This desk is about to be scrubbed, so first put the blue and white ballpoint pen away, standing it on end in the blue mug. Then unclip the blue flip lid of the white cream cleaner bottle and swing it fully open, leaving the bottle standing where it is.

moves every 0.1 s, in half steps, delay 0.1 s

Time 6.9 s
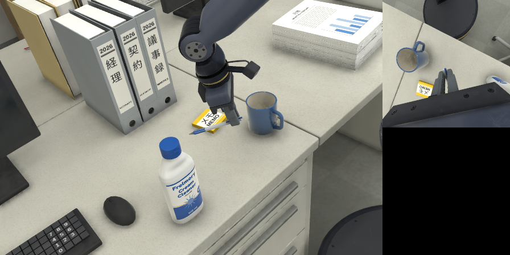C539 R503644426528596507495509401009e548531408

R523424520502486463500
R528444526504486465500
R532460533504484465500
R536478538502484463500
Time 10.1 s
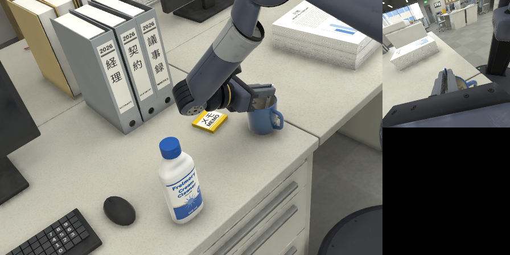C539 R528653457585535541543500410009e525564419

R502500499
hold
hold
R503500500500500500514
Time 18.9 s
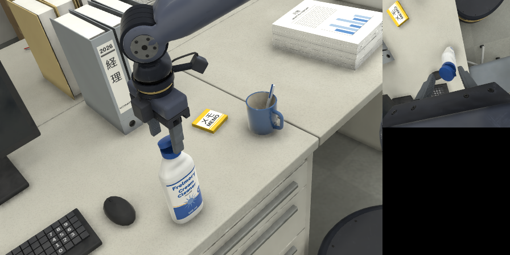C539 R468625390491599510565514426055e549529390

R489476515503500503500
R487474519
R486478520
R484482522
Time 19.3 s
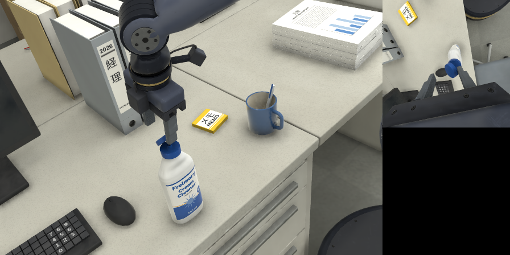C539 R465620393489599512565517426055e549529391

R483486523
R480492526
R481498527
R481506527
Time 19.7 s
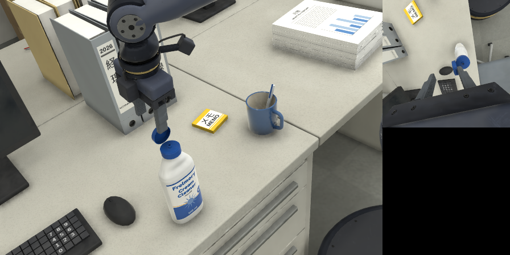C539 R461618398489599512565517426055e546531393

R481510524
R486514520
R490516516
R494512511
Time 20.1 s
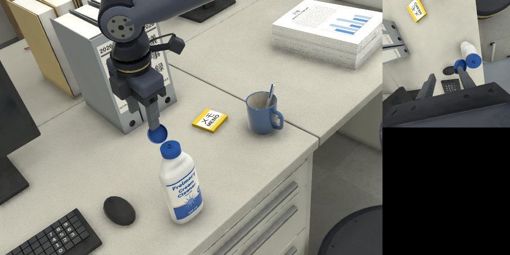C539 R457621403489599512565517426055e542535395

R497508505
R500504503
hold
hold
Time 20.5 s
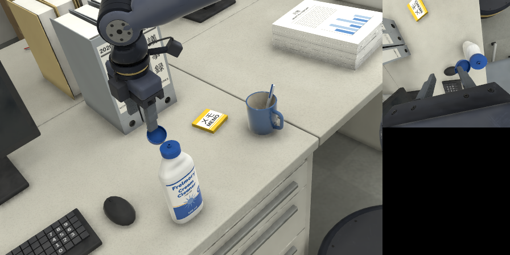C539 R456622404489599512565517426055e542535395

hold
R504496499501500502505
R509488495501500502511
R516472488
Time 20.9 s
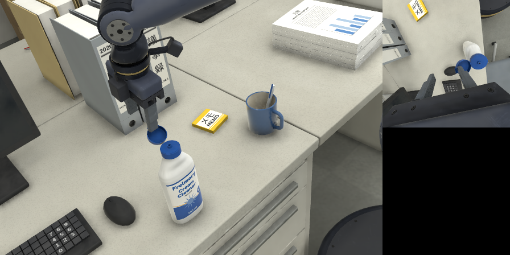C539 R456621403488598513565517426066e543534395

R525456480500500500520
R537438473
R545428466500500500529
R546430468
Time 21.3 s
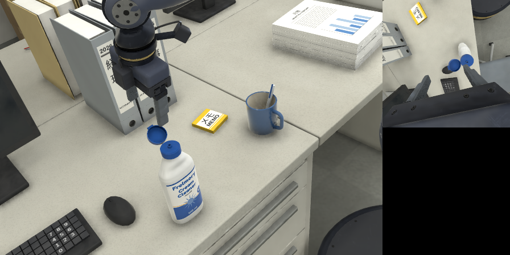C539 R463609398488598513565518426092e551527393

R540438473499500498517
R530456482
R519472489
R509486495
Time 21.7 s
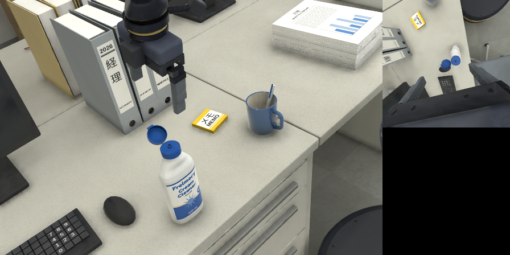C539 R469600393488599512565517426109e558523392

hold
R501500502
hold
hold
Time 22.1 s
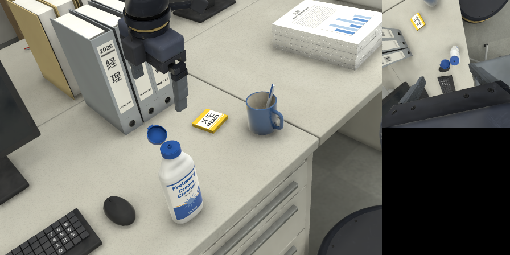C539 R470599393488599512565517426109e559522391

hold
hold
hold
hold
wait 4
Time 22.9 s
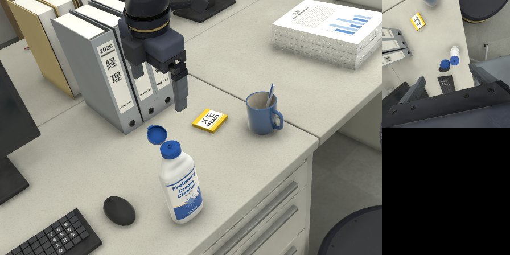C539 R470599393488599512565517426109e559522391

hold
hold
hold
hold
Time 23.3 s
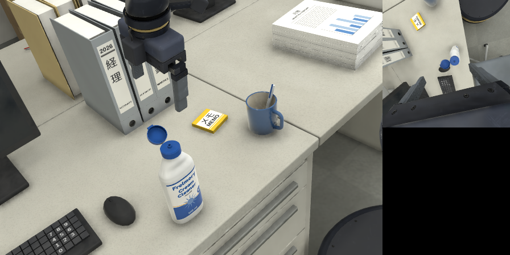C539 R470599393488599512565517426109e559522391

done
